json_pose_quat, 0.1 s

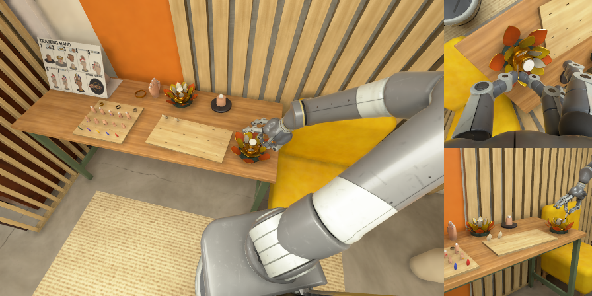R 495 -134 153, 30 21 -93, 76 54 37, 0, tips 0 -11 175, 30 96 176, 0 9 177, -30 95 176. Base. Head -10 56. Camera 10 143 881, 55 -10 -83, -17 -98 0
{"arm": {"position": [0.495, -0.134, 0.153], "rotation": [0.088, 0.450, 0.873, 0.164], "gripper": 0.000, "thumb": [0.000, -0.011, 0.175], "index": [0.030, 0.096, 0.176], "middle": [0.000, 0.009, 0.177], "ring": [-0.030, 0.095, 0.176]}, "base": [0.000, 0.000, 0.000], "head": [-0.175, 0.976]}

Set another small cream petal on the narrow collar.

{"arm": {"position": [0.500, -0.131, 0.133], "rotation": [0.087, 0.451, 0.873, 0.162], "thumb": [0.000, -0.003, 0.172], "index": [0.030, 0.097, 0.176], "middle": [0.000, -0.002, 0.172]}, "head": [-0.177, 0.976]}
